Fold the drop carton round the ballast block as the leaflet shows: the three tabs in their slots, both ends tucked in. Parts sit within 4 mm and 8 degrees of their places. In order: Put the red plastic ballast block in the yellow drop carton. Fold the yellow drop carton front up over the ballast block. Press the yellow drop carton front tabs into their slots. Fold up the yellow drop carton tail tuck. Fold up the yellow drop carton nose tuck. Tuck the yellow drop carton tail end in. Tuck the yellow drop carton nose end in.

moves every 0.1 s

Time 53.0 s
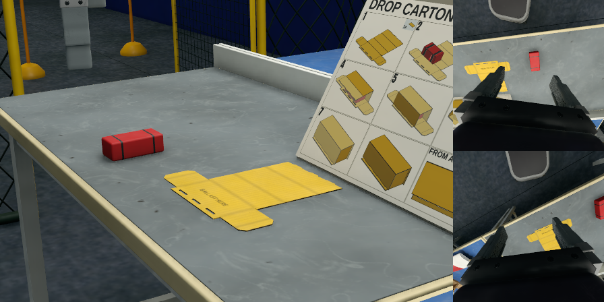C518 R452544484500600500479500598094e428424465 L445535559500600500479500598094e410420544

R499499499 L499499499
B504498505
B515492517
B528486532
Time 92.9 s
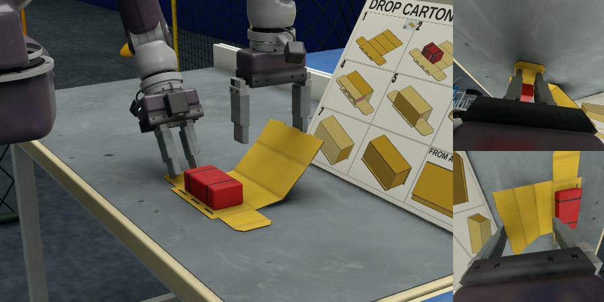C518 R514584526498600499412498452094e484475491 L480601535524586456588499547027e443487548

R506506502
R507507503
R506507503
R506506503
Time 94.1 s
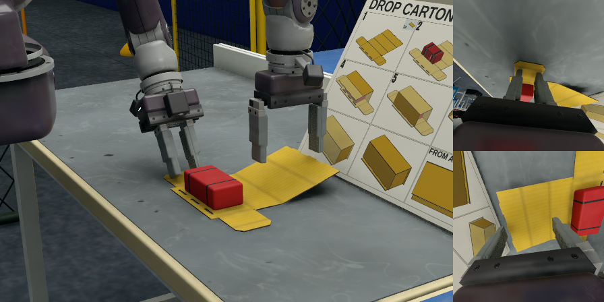C518 R520593529498600499412497452094e488486493 L480601535524586456588499547027e443487548

R500500500
hold
hold
R501501500
R504502501500500501500
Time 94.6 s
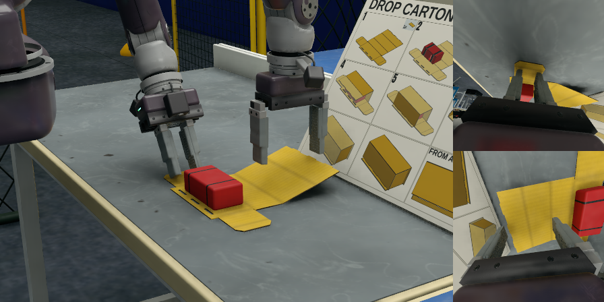C518 R521593529498600499412497452094e488487493 L480601535524586456588499547027e443487548

R504503501
R502503500
R501505500
R500507500
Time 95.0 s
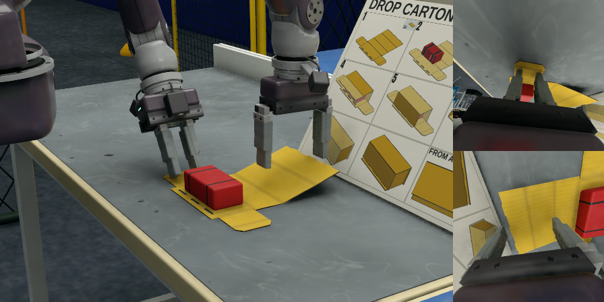C518 R522596530497600499412497452094e490490493 L480601535524586456588499547027e443487548

R499509499
R499510499
R500509499
R500507499
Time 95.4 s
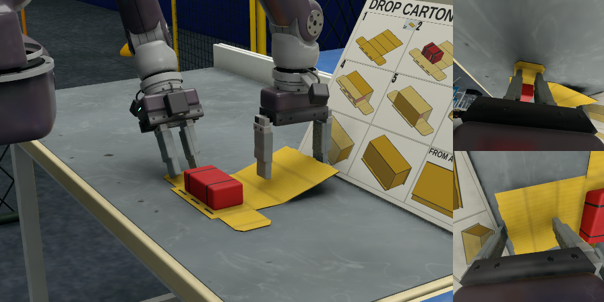C518 R522600529497600499412497452094e490493494 L480601535524586456588499548027e443487548

R499505499
R498504499
R498502499
R498501499
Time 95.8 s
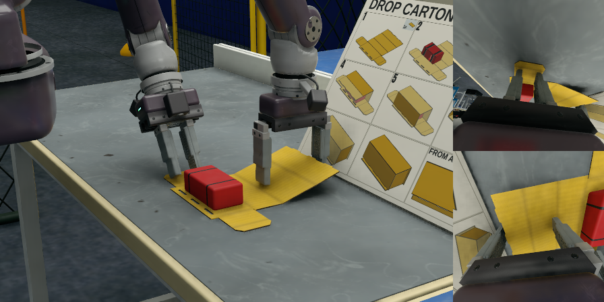C518 R521602529497600499412497452094e490494494 L480601535524586456588499548027e443487548

R498500499
R499499499
hold
hold
R498501499
